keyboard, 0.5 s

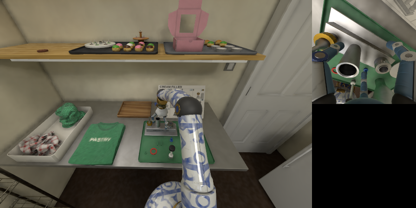R 42 630 608, 0 100 0, 100 0 -2, 113, tips 0 -61 148, 58 33 146, -58 33 147. Base. Camera 722, 0 60 80, 100 0 0

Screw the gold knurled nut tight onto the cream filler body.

> a28 s28 z5 thumb 0 -6 -1
